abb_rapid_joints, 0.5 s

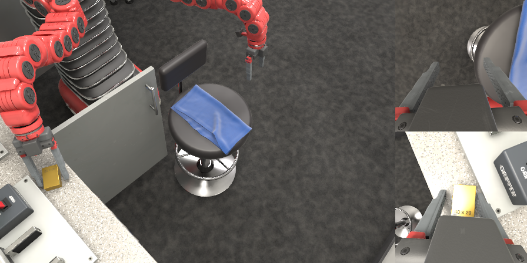R joints -13 32 30 9 5 -34 -18, 690 -514 929, 46 -25 -86, -47 -88 1, 53. L joints 4 28 7 4 4 -30 -12, 755 315 706, 17 1 -98, 9 -100 0, 80. Torso joints 476. Camera 1154 -474 1716, -32 36 -88, 72 69 2
T_ROB_R: MoveAbsJ [-12.6,32.1,29.7,9.3,5.0,-33.6,-18.1], vmax, fine, tool0;
T_ROB_R: g_MoveTo 53.0;
T_ROB_L: MoveAbsJ [3.6,28.0,6.9,4.3,3.7,-30.4,-11.8], vmax, fine, tool0;
T_ROB_L: g_MoveTo 80.0;
Set_torso [476.2];

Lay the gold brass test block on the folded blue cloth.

T_ROB_R: MoveAbsJ [-12.8,32.0,29.8,9.4,5.0,-33.6,-18.1], vmax, fine, tool0;
T_ROB_R: g_MoveTo 29.8;
T_ROB_L: MoveAbsJ [3.6,28.0,6.9,4.2,3.7,-30.3,-11.9], vmax, fine, tool0;
T_ROB_L: g_MoveTo 79.5;
